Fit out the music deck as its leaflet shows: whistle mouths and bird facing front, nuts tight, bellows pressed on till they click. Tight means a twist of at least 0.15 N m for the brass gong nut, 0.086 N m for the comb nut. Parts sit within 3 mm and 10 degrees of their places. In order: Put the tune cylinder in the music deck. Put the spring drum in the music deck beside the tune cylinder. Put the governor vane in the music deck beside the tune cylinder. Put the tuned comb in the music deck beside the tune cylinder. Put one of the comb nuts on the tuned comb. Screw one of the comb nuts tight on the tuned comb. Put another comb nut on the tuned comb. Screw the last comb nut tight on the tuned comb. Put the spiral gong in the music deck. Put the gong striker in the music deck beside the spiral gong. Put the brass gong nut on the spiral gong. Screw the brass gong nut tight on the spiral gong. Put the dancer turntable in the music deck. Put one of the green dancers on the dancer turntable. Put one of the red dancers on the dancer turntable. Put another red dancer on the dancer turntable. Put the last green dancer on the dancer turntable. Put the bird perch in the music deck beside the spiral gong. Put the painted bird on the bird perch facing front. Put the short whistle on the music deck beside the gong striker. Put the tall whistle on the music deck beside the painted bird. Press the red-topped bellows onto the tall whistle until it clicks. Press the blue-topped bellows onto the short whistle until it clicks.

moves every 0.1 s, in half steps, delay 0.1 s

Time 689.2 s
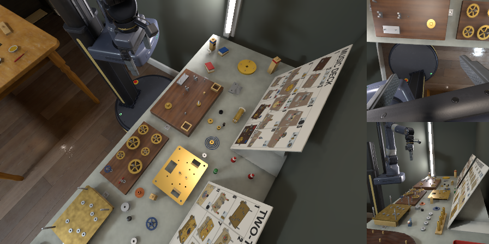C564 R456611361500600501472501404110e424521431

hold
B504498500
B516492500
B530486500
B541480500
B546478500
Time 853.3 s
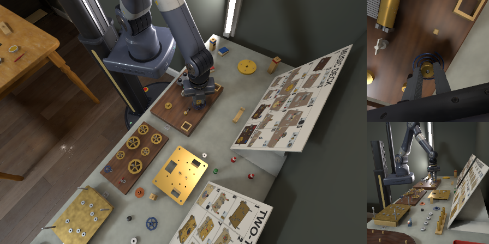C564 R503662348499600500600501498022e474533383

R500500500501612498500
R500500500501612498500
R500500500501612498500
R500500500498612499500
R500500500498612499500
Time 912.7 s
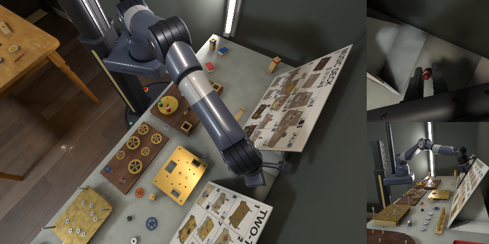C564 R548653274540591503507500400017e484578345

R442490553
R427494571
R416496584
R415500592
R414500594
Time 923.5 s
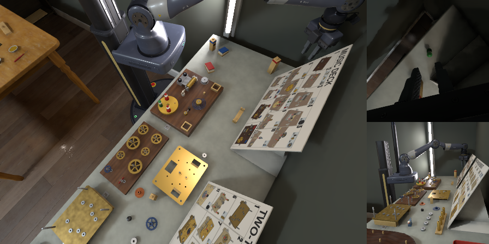C564 R617648389500600500540500409028e535578408

R496516499500504500500
R499536497500508500500
R500554496500516500500
R500560494501522498500
R500564496503520499500
R501562498500514500500
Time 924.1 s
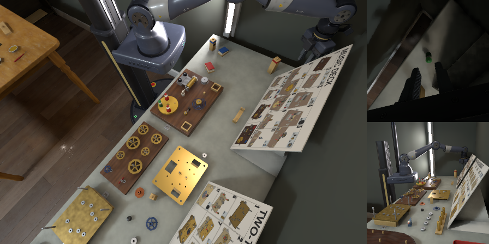C564 R617659388500600500530500405028e537582407

R500562500500506500500
R498554499
R496540499
R498526499
hold
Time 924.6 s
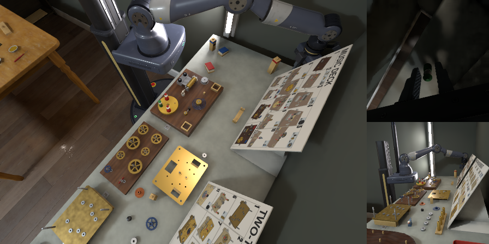C564 R617674388500600501524501403028e539590406

R498502499
hold
R497498501500500500480
hold
hold
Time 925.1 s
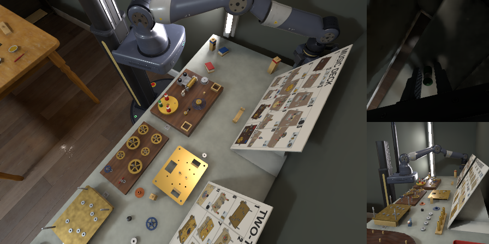C564 R617676388500600500524501403024e539591406

hold
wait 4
R498480499
R498462499
R496448499
R496446499
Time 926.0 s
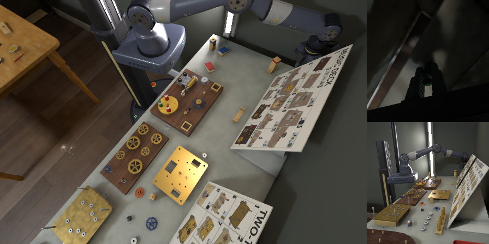C564 R618672388500600500524500403014e539589406

R498444499
R500442500
R495430502
R490418505
R481422512
